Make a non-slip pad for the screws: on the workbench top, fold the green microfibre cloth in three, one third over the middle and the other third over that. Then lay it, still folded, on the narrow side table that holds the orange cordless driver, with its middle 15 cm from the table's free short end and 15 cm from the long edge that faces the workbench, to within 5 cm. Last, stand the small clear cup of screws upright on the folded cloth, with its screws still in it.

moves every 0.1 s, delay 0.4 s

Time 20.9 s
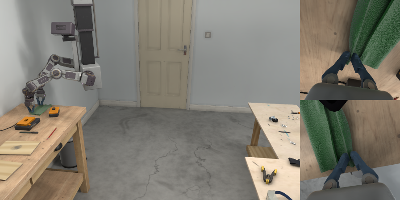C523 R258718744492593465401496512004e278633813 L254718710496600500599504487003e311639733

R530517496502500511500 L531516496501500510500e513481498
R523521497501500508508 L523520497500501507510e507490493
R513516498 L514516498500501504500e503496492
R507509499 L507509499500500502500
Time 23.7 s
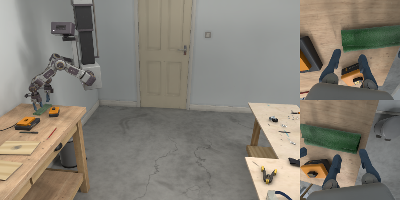C523 R275711746495599485489515598045e280636808 L271711707501599511535489593044e322625721

R500500500
hold
R499500499500493502488 L499500501500508501488
R499500498499479506500 L499501501499522502500
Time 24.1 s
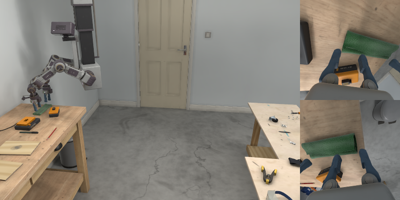C523 R275712746498599486512514598045e279637808 L270712707502599514512486598044e322626719

R499501497498466509500 L498501502498535503500
R498501497497458511500 L498502502497544503500
R498501496496456512500 L498502503497548504500
R498501496496455513500 L498502503497549504500
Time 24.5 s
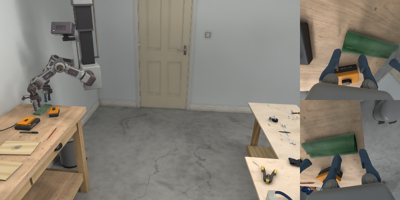C523 R274712746497599485505515599045e279636808 L270712707502599513520486597037e322626720

R498501495496454513500 L498501502497549504500
R499501495497454513500 L498501502497548504500
R498501496497454513500e499495506 L497501502497548504500
R499501495497454512500 L497502503497548504500
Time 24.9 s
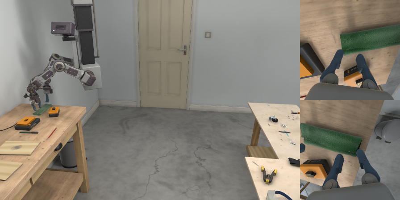C523 R274712745493598479457516589033e280633809 L269712708504600509565491576032e319626725

R499503496496455512500 L497504503497548504500
R499506496496457512500 L498508503497546504500
R499512497497465510500 L498513502497537503500
R500518498 L499518501498523502500
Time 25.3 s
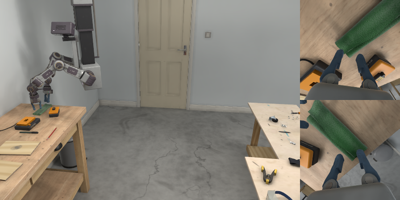C523 R273713743492596472417509555033e280631811 L268713708503600504595496532032e317627730

R500521499 L499520500
R500519499 L500519500
R499514500500499500493 L499515500500501500494
R498508501
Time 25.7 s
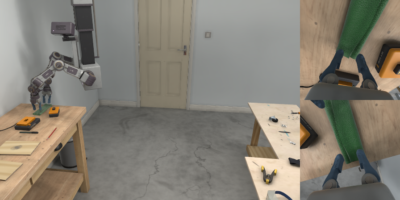C523 R273716742494594466402501517033e280631811 L267716709500600500599500488032e315630735

R497504501500500500490 L497504500500500500490
R497502501 L497501500500500500490
R497501501500500500490 L497501501500500500490
R497501501500500500490 L497501501
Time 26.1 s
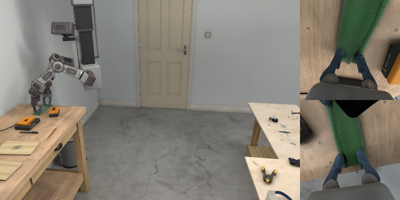C523 R273721742495594465401500515033e279634810 L267722709500600500599500485029e313633734

R497501501500500500491 L497501501500500500492
R497501500 L497500501
R497500500500500500495 L497500500
R497500500500500500495 L496500500500500500495
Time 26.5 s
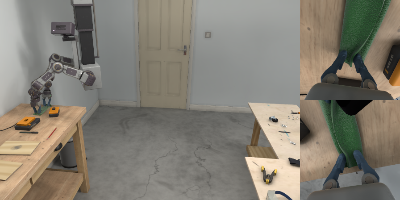C523 R272721742495594465401500515013e279635810 L266722709500600500599500485012e313634734

R497500501
hold
hold
hold
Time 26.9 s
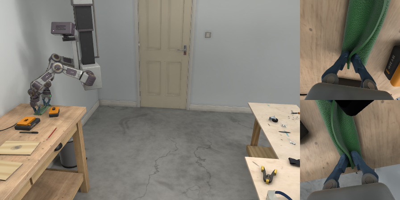C523 R271722742495594465401500515003e278635810 L265722709500600500599500485003e312634734

R503500499 L504500500
R506500499 L508500499
R510500498 L512500499
R511500498 L513500498
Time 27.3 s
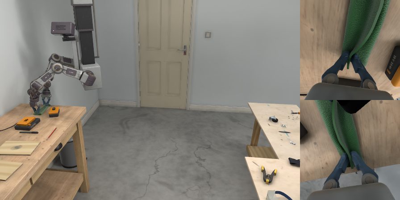C523 R271722742495594465401500515003e278635811 L265722709500600500599500485002e312634734

R512500498 L513499498
R511499499 L513499498
L509499498
L506500499
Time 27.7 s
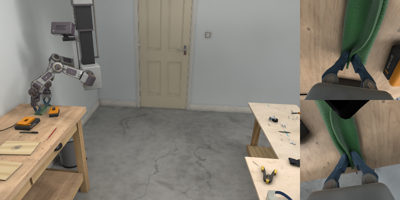C523 R273721742495594465401500515003e279634810 L268722709500600500599500485002e313633735

hold
hold
L500500500
hold
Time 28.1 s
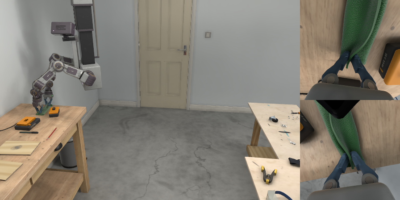C523 R276721742495594465401500515003e280634810 L271722708500600500599500485002e314631736

R502498500 L501498500
R504495499 L504495499e505492498
R507494499 L508494499e507489498
R510495498 L512495498e508488498
R511499498 L514499498e506490499
R511504498 L513503498e504494498
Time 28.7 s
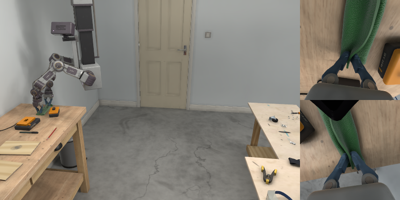C523 R276721742495594465401500515003e280633810 L271721708500600500599500485002e314630736

R508506498 L510505498e502497498
R505505499 Le501499498
hold
L501501500
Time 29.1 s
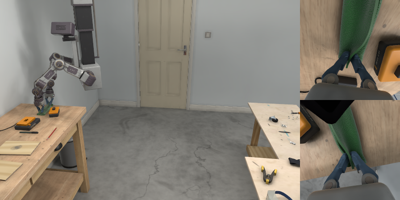C523 R279720741495594465401500515003e281633809 L275720708500600500599500485002e316627735

hold
hold
hold
hold
hold
